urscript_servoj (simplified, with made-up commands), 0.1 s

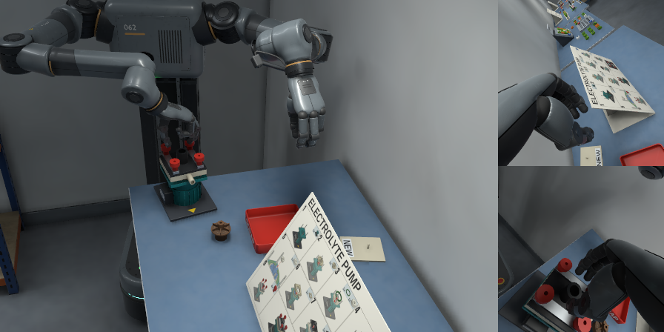R joints 83 43 -71 110 114 -61 -41, 426 92 208, 0 -1 -100, -47 88 -1, 41, tips 17 18 123, 26 75 125, 6 76 124, -13 40 67. L joints 58 74 -33 94 62 -87 46, 655 397 367, -1 0 -100, -94 -34 1, 24, tips 17 -26 124, 25 -67 124, 6 -67 124, -13 -41 66. Torso joints 679. Base. Camera 1760 263 1066, -82 1 -58, 0 100 2
right: servoj([1.4436, 0.7440, -1.2369, 1.9112, 1.9918, -1.0618, -0.7126])
right: rq_move(147)
right: set_thumb([0.017, 0.018, 0.123])
right: set_index([0.026, 0.075, 0.125])
right: set_middle([0.006, 0.076, 0.124])
right: set_ring([-0.013, 0.040, 0.067])
left: servoj([1.0076, 1.2940, -0.5765, 1.6437, 1.0784, -1.5104, 0.8111])
left: rq_move(190)
left: set_thumb([0.017, -0.026, 0.124])
left: set_index([0.025, -0.067, 0.124])
left: set_middle([0.006, -0.067, 0.124])
left: set_ring([-0.013, -0.041, 0.066])
set_torso([0.679])
set_base([0.000, 0.000, 0.0000])

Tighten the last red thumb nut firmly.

right: servoj([1.4249, 0.6463, -1.1779, 1.7606, 2.1512, -1.3710, -1.1641])
right: rq_move(148)
left: servoj([1.0058, 1.2951, -0.5760, 1.6434, 1.0791, -1.5088, 0.8102])
left: set_index([0.026, -0.067, 0.124])
set_base([0.000, 0.000, -0.0005])
